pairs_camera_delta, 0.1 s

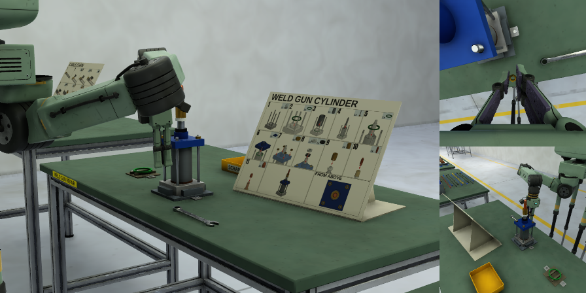R -148 32 1589, 6 97 25, 36 21 -91, 13. Base. Camera 408, 0 -99 -17

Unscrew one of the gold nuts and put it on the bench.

position x=-17 y=+54 z=+1 rotation rx=-0.9 ry=+22.1 rz=+4.2 grip=-3 | base forward=+0 left=+0 turn_left=+0.0
